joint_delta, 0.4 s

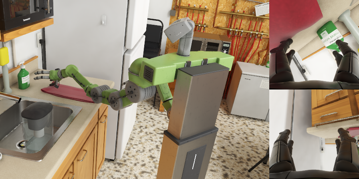R joints -4 -11 48 102 160 106 45, 592 -103 945, 74 29 -61, -36 93 0, 126, tips 18 -74 147, 18 74 147, -18 74 147, -18 -74 147. L joints 10 50 16 39 135 54 70, 860 430 954, 74 50 -44, -21 80 56, 119, tips 19 68 147, 18 -68 147, -18 -67 147, -18 67 147. Torso joints 589. Camera -849 930 1709, 73 -55 -41, -56 -82 10

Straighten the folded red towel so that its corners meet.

R500501500499500500500500t500501500i500500500m500499500r500501500 L505538468468497472521501t500500500i500499500m500499500r500500500
